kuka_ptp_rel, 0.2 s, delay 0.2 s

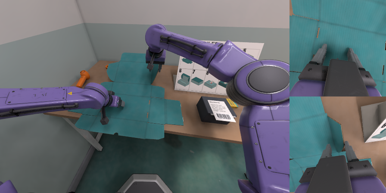R joints 127 6 61 57 -40 -92 80, 656 -54 138, 43 -6 -90, -14 -99 1, 45. L joints 145 51 48 132 -78 -68 90, 482 163 20, 56 -7 -82, -12 -99 0, 69. Torso joints 506. Base. Head 1 45. Camera 130 0 425, 71 1 -70, 1 -100 0

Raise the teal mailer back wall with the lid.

R: PTP_REL {A1 0.23, A2 0.22, A3 -0.03, A4 0.41, A5 0.01, A6 0.06, A7 0.11}
L: PTP_REL {A1 0.10, A2 -0.03, A3 0.03, A4 0.11, A5 0.04, A6 -0.08, A7 0.14}
L: GRIP(69.6)
